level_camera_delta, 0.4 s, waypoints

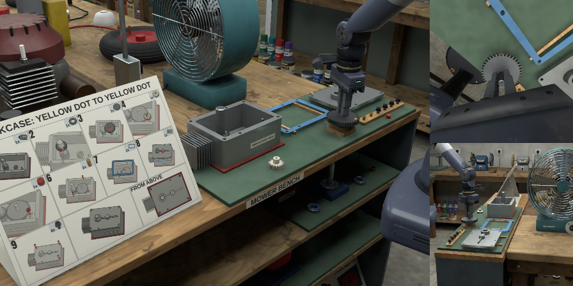R 357 575 1252, 0 100 0, -25 0 97, 14. Base. Camera 653, 0 48 88, 100 0 0

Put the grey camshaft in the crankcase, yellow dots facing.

R499493501500500500486 B500500500
